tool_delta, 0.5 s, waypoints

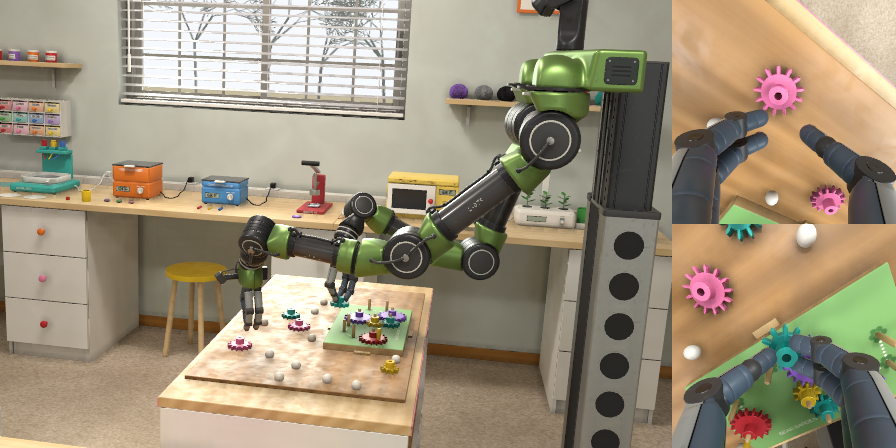R 35 582 1937, -1 100 1, 60 -1 80, 12, tips 0 -15 145, 12 13 146, -12 15 146. L -182 603 1765, 1 100 0, -34 0 94, 28, tips 0 23 145, 12 -23 147, -12 -22 146. Base. Camera 1434, 1 20 98, 100 -4 0

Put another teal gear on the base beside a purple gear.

R449471499501499499488t500507497i500495498m500495498 L526494513500501500501t500500500i500500500m500500500 B500500500
